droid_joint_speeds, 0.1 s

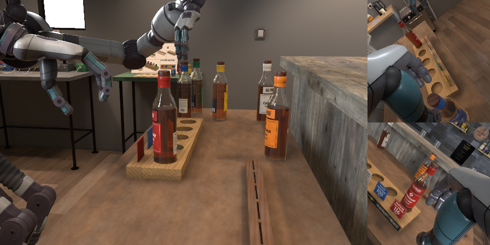R joints 110 114 -75 128 97 -33 0, 539 -520 198, 33 8 -94, 91 24 34, 60, tips 21 18 153, 30 98 155, 6 98 155. L joints 109 31 -46 85 103 -100 -44, 751 95 265, 0 0 -100, 17 98 0, 60, tips 21 -18 153, 30 -98 154, 6 -99 155. Torso joints 355. Camera 765 -1247 335, -1 97 -25, 100 1 0

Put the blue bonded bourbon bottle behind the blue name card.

[0.00, 0.00, 0.00, 0.00, 0.00, 0.00, 0.01, 0.50, 0.000, 0.000, 0.000, 0.000, 0.000, 0.000, 0.000, 0.000, 0.000, -0.05, 0.01, 0.00, 0.03, -0.02, 0.02, -0.02, 0.50, 0.000, 0.000, 0.000, 0.000, 0.000, 0.000, 0.000, 0.000, 0.000, 0.000]
